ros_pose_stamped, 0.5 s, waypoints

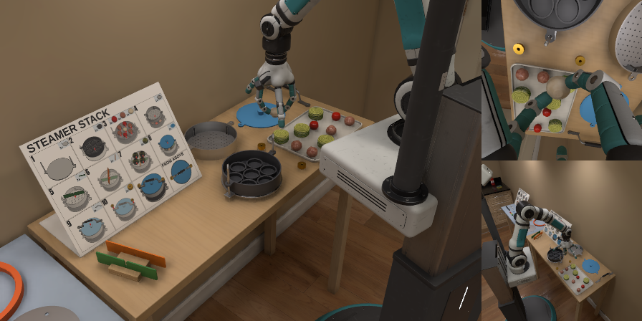R 482 105 1048, 1 -1 -100, 88 -47 1, 158, tips 0 -119 127, 20 -6 147, 67 93 131, -68 93 131, -21 -6 146. Base. Camera -522 874 1763, 68 -44 -58, -55 -83 -2
pose: {position: {x: 0.4820, y: 0.1047, z: 1.0482}, orientation: {x: 0.857, y: 0.515, z: 0.000, w: 0.004}}
gripper: {position: 0.1581}
thumb: {thumb_x: 0.0000, thumb_y: -0.1186, thumb_z: 0.1268}
index: {index_x: 0.0199, index_y: -0.0062, index_z: 0.1466}
middle: {middle_x: 0.0674, middle_y: 0.0930, middle_z: 0.1309}
ring: {ring_x: -0.0675, ring_y: 0.0928, ring_z: 0.1309}
little: {little_x: -0.0208, little_y: -0.0059, little_z: 0.1464}
base: {forward: 0.0000, left: 0.0000, turn_left: 0.000}

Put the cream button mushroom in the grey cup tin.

pose: {position: {x: 0.4371, y: 0.1942, z: 0.9969}, orientation: {x: 0.862, y: 0.506, z: 0.001, w: -0.001}}
thumb: {thumb_x: 0.0000, thumb_y: -0.1185, thumb_z: 0.1274}
index: {index_x: 0.0092, index_y: -0.0052, index_z: 0.1417}
middle: {middle_x: 0.0678, middle_y: 0.0934, middle_z: 0.1301}
ring: {ring_x: -0.0689, ring_y: 0.0940, ring_z: 0.1295}
little: {little_x: -0.0096, little_y: -0.0055, little_z: 0.1411}
base: {forward: 0.0002, left: -0.0001, turn_left: 0.000}
